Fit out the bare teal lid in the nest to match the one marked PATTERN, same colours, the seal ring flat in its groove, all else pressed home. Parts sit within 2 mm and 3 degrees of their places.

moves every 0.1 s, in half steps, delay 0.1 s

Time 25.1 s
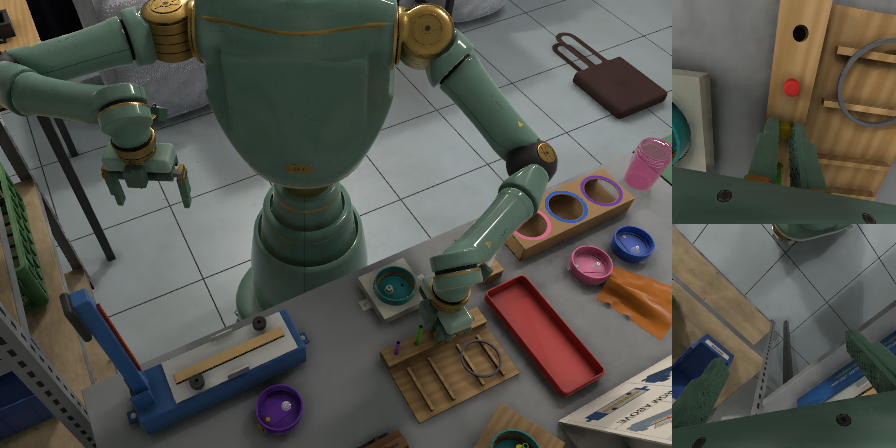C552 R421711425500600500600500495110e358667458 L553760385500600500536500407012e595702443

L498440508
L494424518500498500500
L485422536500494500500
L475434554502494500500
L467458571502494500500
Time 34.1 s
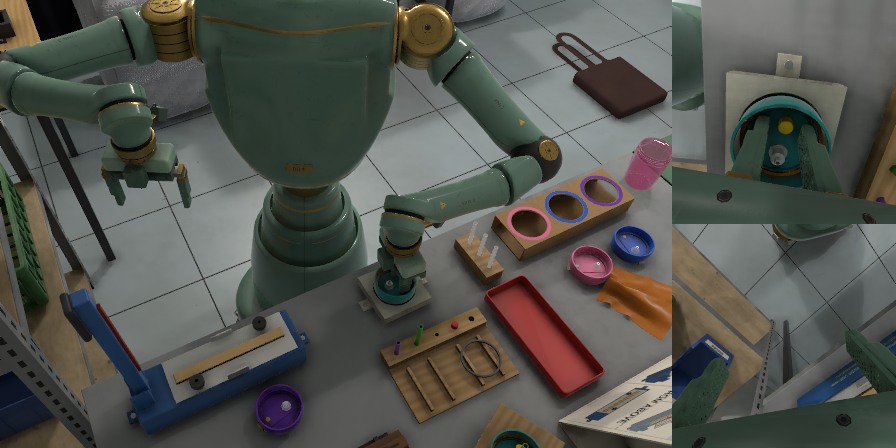C552 R421711425500600500600500495110e358667458 L537758413507600502536500407028e598701445

L500510500
L502510500
L502508500
L500508502
L498508502
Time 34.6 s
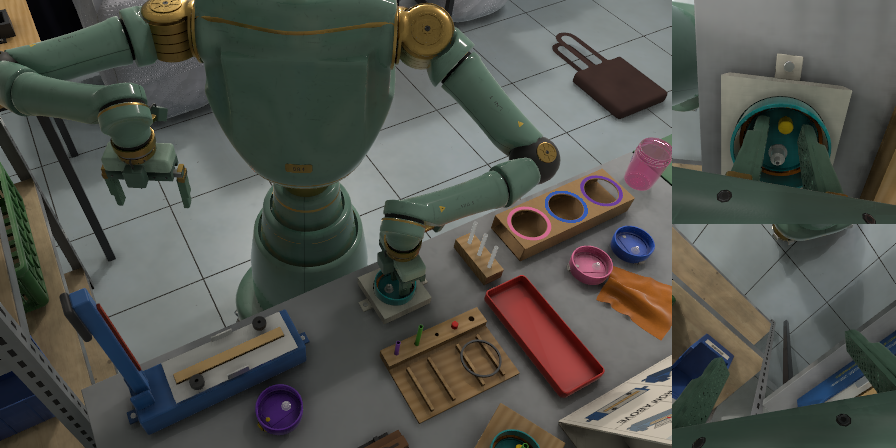C552 R421711425500600500600500495110e358667458 L537761413507600502536500407029e597703446

hold
L500498500
hold
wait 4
L500500502500500500490
L500500502500500500490
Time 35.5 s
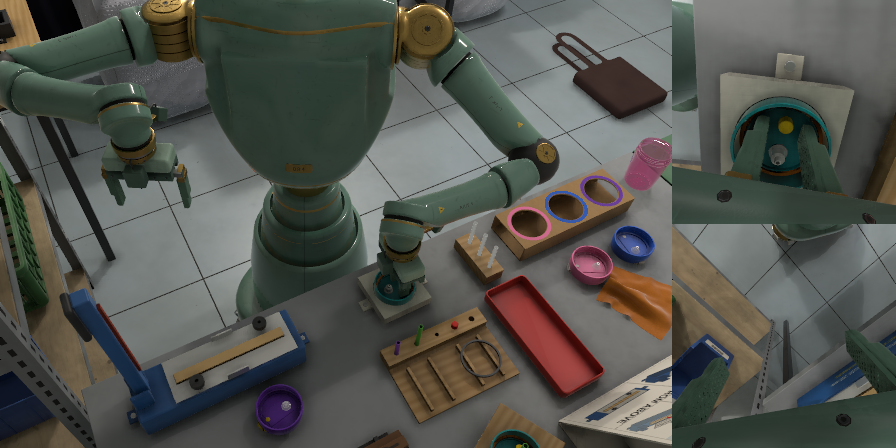C552 R421711425500600500600500495110e358667458 L537761413507600502536500407028e597703446

hold
L500498500
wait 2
L500496500500500500505
L502480502
L502460500500500500497
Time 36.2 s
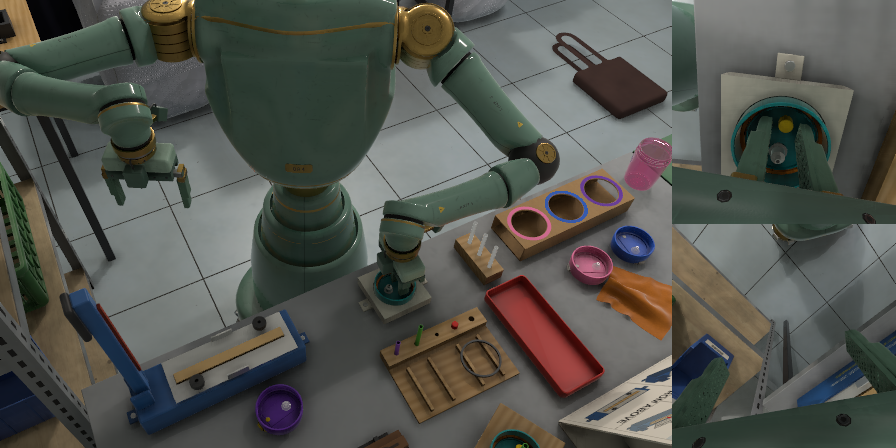C552 R421711425500600500600500495110e358667458 L537760413507600502536500407024e597703446

L502438490
L502426476500500502500
L507430454500500504500
L513440432498500506510
L515452418498500506500
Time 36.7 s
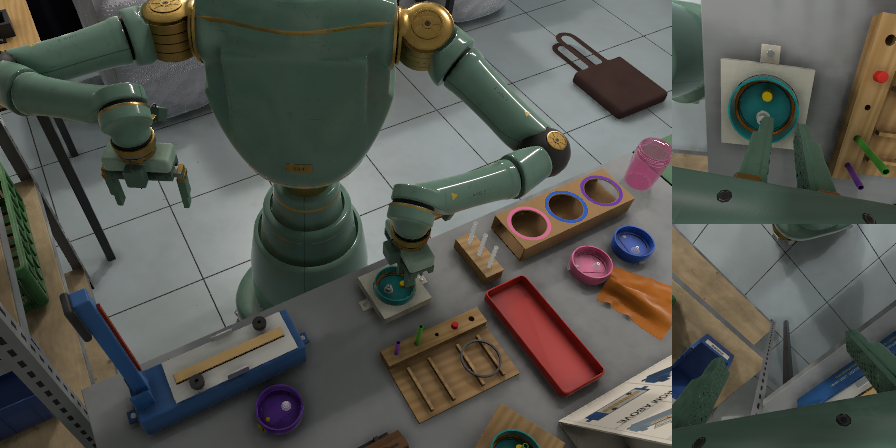C552 R421711425500600500600500495110e358667458 L538743405504600501536500407021e598694441

L517462414498500504500
L519476412498500504500
L519494416e470508478
L513514444
L506526478
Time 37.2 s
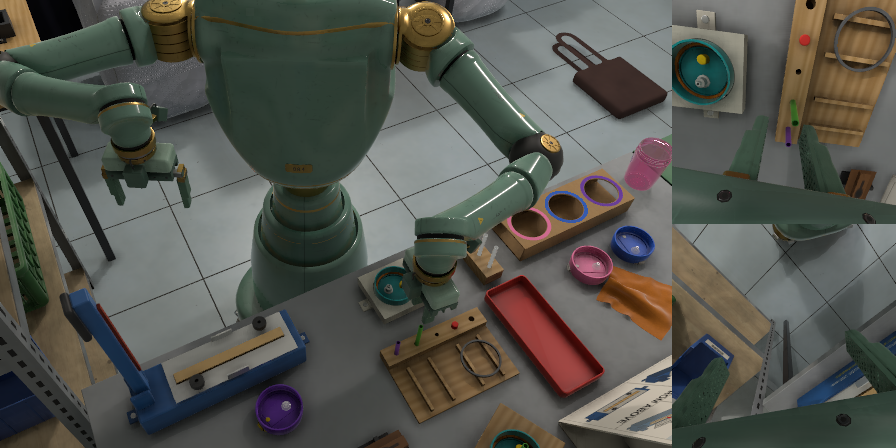C552 R421711425500600500600500495110e358667458 L543737382500600501536501407031e592691435

L502520496496500500500
hold
hold
L500500500
L500502500500500500496
L496520498
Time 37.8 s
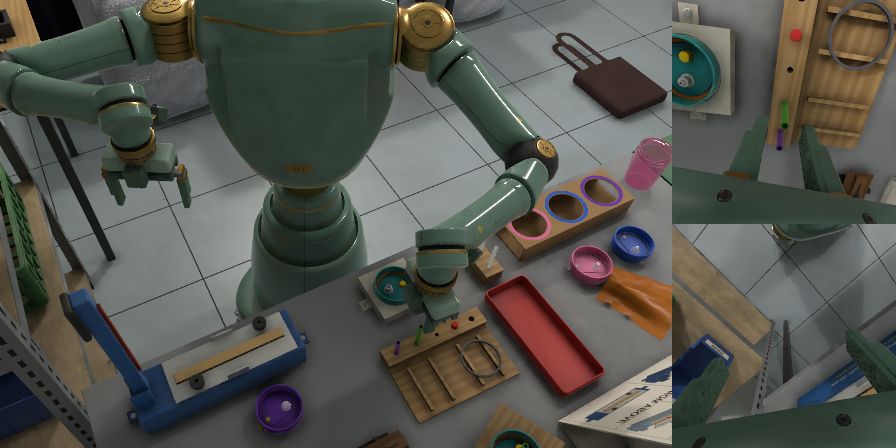C552 R421711425500600500600500495110e358667458 L543740381500600500536500407031e591693435

L494540498
L496556500
L500564500
L500550498
L502530498
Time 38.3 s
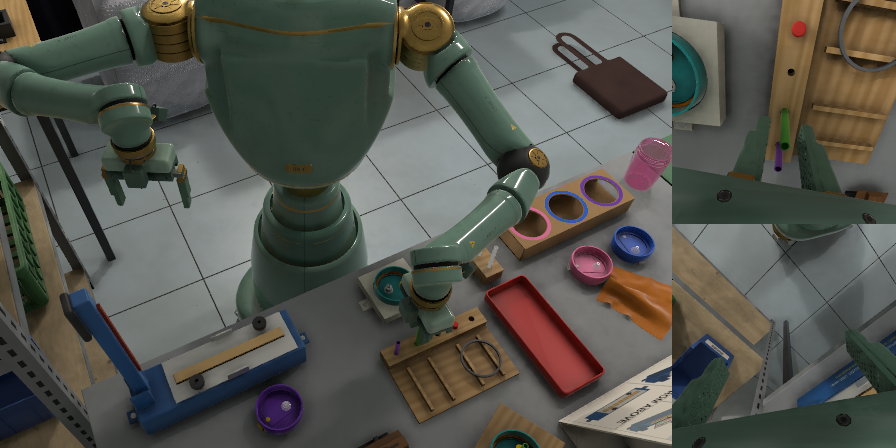C552 R421711425500600500600500495110e358667458 L543752380500600500536500407027e589700436

L500512500
hold
hold
hold
L500498500500500500473
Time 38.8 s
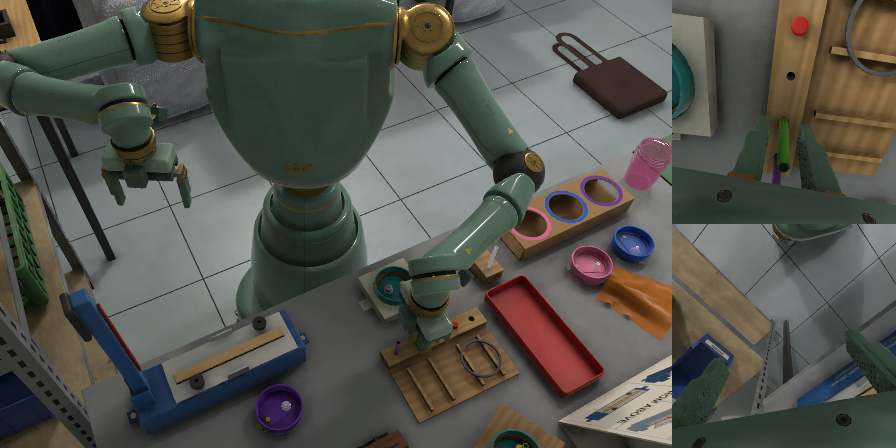C552 R421711425500600500600500495110e358667458 L543756380500600500536500407027e588702436

hold
hold
hold
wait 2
L500480500
L500458502
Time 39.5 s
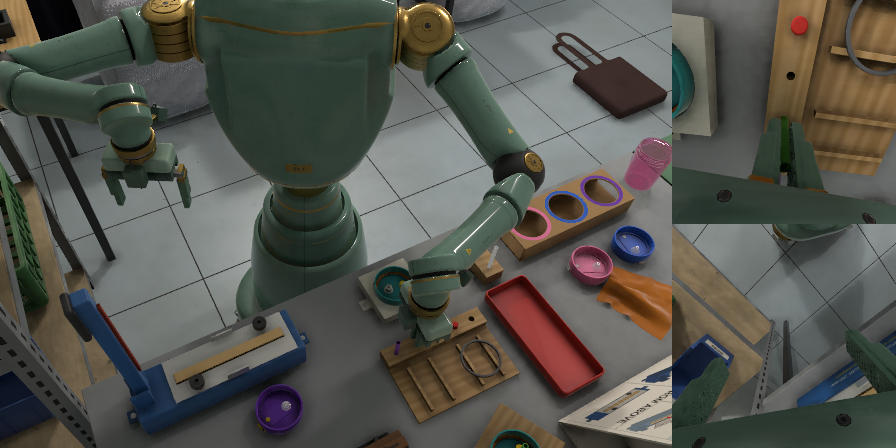C552 R421711425500600500600500495110e358667458 L543756380500600500536500407008e588702436

L498428504
L494410512
L485416536
L475432564
L471462584
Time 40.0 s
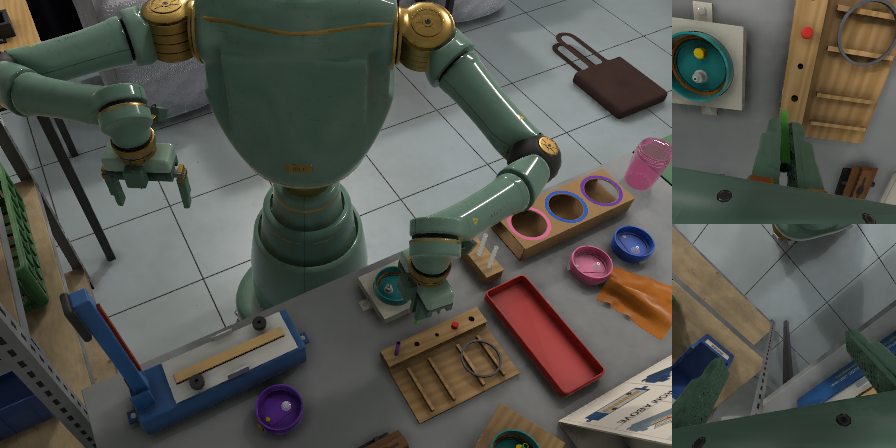C552 R421711425500600500600500495110e358667458 L540736385500600499536499407008e592692435

L469490594e520494516
L469520596e514514518
L473542584
L481546556
L490540528
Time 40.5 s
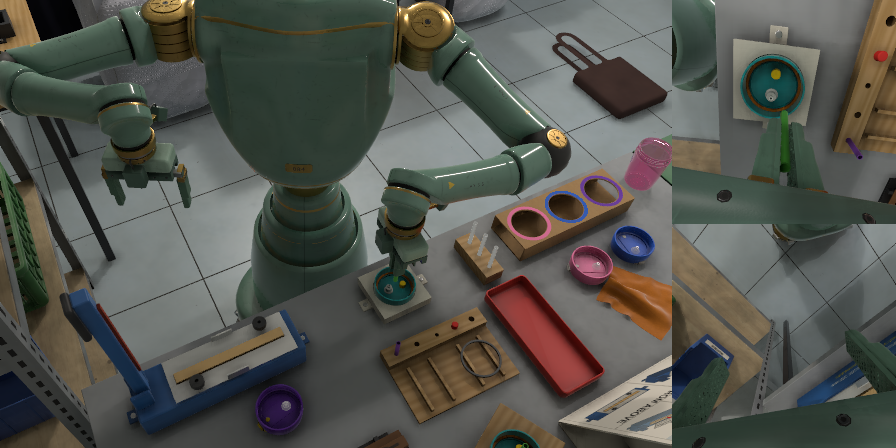C552 R421711425500600500600500495110e358667458 L532739408500600499536499407008e597691439

L496524512
hold
hold
hold
L498508500
L496518500
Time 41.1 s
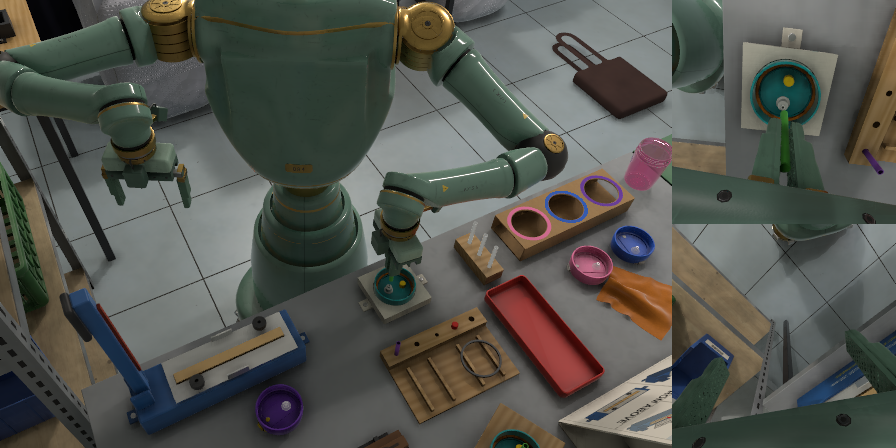C552 R421711425500600500600500495110e358667458 L532743410500600500536500407008e597694440

L494522502
L496520504
hold
L500502500
hold
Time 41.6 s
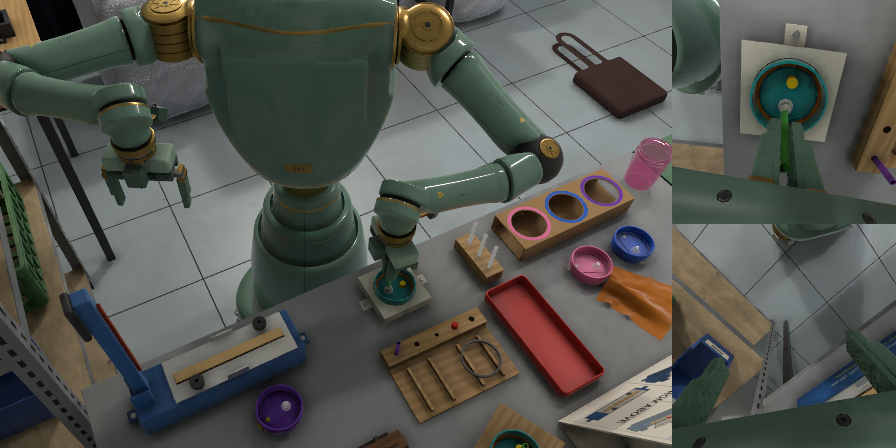C552 R421711425500600500600500495110e358667458 L531748411500600500536500407008e596697441

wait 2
L502498502
L504500500
L504502500
L504506502
L502508502
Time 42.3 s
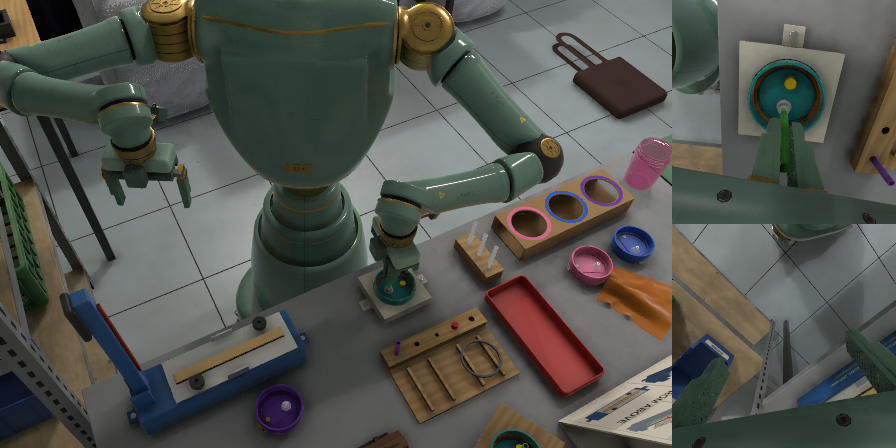C552 R421711425500600500600500495110e358667458 L531748410500600500536500407008e596697441

L500506500
L500506500
L500508502
L500510502
L502512500
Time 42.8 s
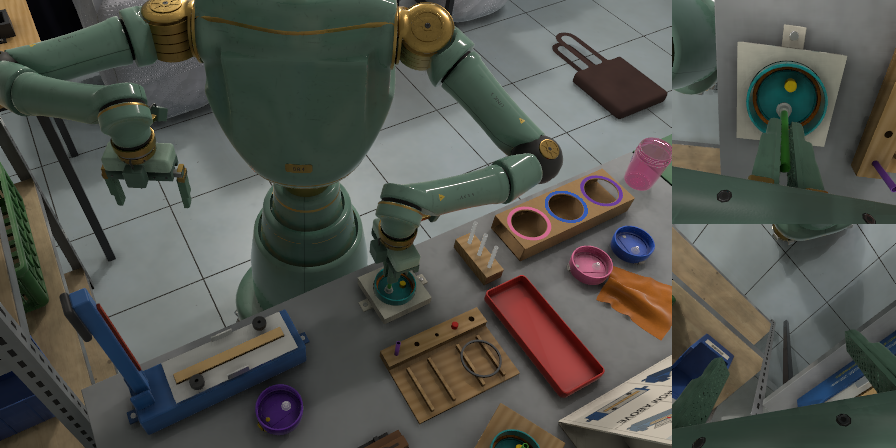C552 R421711425500600500600500495110e358667458 L531750410500600500536500407008e596699442

L500500500
hold
hold
hold
hold
